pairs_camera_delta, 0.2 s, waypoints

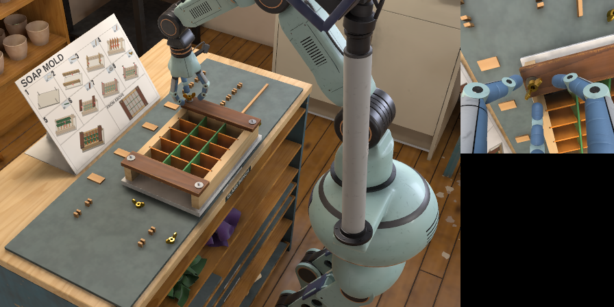R -120 -172 1782, 10 73 68, 31 63 -72, 47, tips 0 -31 147, 28 16 146, -27 16 147. Base. Camera 1168, 1 -75 -66

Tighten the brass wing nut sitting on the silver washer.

position x=+7 y=+1 z=-6 rotation rx=-1.3 ry=-3.6 rz=+4.0 grip=-1 thumb thumb_x=+0 thumb_y=-1 thumb_z=+0 index index_x=+1 index_y=+0 index_z=+0 middle middle_x=+1 middle_y=+0 middle_z=-1 | base forward=+0 left=+0 turn_left=+0.0
